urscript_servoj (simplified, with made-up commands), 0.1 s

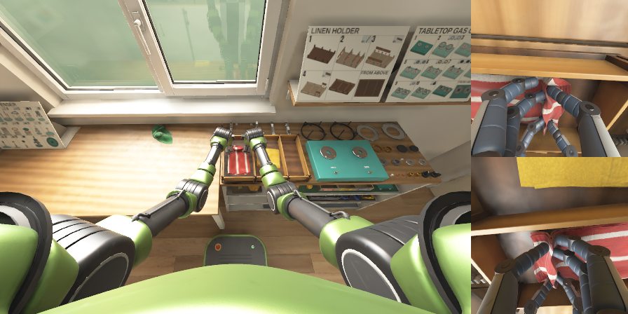R joints -13 27 62 -3 -48 -163, 683 -64 815, 0 14 -99, -100 -1 0, 6, tips 0 -9 143, 12 17 145, -12 11 147. L joints -17 29 59 -5 -47 -160, 683 29 814, 0 -14 -99, 100 -3 0, 5, tips 0 4 143, 12 -25 145, -12 -11 147. Torso joints 660. Base. Head 0 58. Camera 104 0 1651, 53 0 -85, 0 -100 0
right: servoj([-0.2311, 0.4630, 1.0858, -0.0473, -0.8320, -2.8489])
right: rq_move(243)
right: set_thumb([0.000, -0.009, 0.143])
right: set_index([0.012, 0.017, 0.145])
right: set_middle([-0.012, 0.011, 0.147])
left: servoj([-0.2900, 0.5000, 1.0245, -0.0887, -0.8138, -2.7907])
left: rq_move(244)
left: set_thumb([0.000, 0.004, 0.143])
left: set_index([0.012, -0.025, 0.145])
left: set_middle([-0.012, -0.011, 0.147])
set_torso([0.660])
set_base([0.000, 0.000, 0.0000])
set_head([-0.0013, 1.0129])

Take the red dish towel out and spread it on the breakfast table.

right: servoj([-0.2304, 0.4569, 1.1360, -0.0459, -0.8764, -2.8520])
right: rq_move(255)
right: set_thumb([0.000, -0.003, 0.141])
right: set_index([0.012, 0.013, 0.144])
right: set_middle([-0.012, 0.002, 0.143])
left: servoj([-0.2901, 0.4878, 1.0861, -0.0853, -0.8617, -2.7959])
left: rq_move(255)
left: set_thumb([0.000, -0.002, 0.140])
left: set_index([0.012, -0.023, 0.145])
left: set_middle([-0.012, 0.001, 0.143])
set_base([0.000, 0.000, 0.0002])
